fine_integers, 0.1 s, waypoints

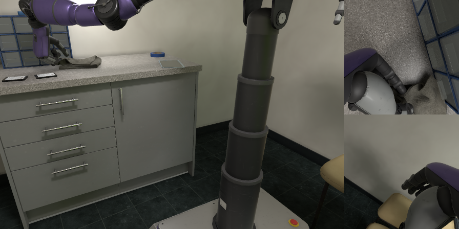R 660 76 1198, 0 0 -100, 100 0 0, 168, tips 26 -19 216, 37 182 218, 7 183 219, -22 184 213, -49 181 180. L -561 1008 970, 71 40 -59, 61 6 79, 15, tips 26 -53 218, 27 -111 220, 11 -77 130, -17 -70 116, -37 -68 104. Camera -663 -636 1231, 43 82 -39, 89 -46 0
66016,7614,119788,-22224,-22204,-2,16800,2621,-1853,21618,3685,18237,21831,697,18313,21928,-2190,18383,21280,-4908,18076,18001,-56125,100816,97030,15311,19955,11819,1483,2610,-5266,21789,2716,-11087,21966,1056,-7651,13017,-1705,-7039,11551,-3745,-6791,10390

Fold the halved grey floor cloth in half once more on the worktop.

66033,7613,119741,-22220,-22208,-13,16800,2613,-1849,21619,3689,18233,21832,691,18310,21930,-2195,18379,21282,-4911,18071,18005,-55313,100376,97065,15487,19927,11696,1486,2673,-5265,21824,2698,-11139,21978,1029,-7661,13042,-1710,-7045,11577,-3705,-6793,10389
